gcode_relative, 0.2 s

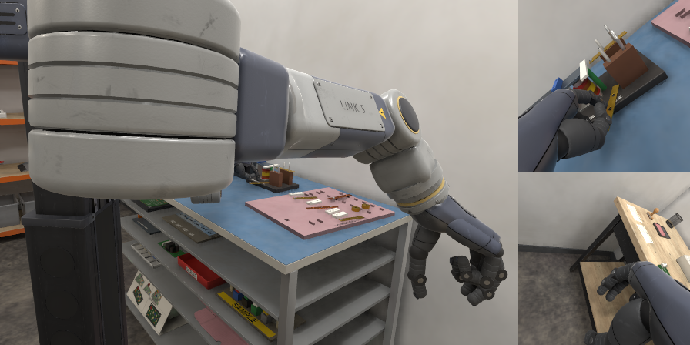R 492 -239 175, 1 0 -100, 100 0 1, 49, tips 15 14 125, 24 79 126, 6 78 125, -10 40 66, -21 40 60. L 176 735 25, 18 16 -97, -72 -65 -24, 0, tips 33 -78 94, 28 -102 124, 6 -41 64, -10 -38 59, -22 -38 54. Base. Camera 251 -658 428, -2 97 -25, 100 3 4

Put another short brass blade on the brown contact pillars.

T1 G91 G1 X0.1 Y-0.3 Z-0.1 A0.0 B0.0 C0.0 S49.2
T2 G91 G1 X4.2 Y1.5 Z15.3 A-1.5 B1.6 C10.6 S0.0
T2 M100 (index) 0.5 -7.5 -1.7
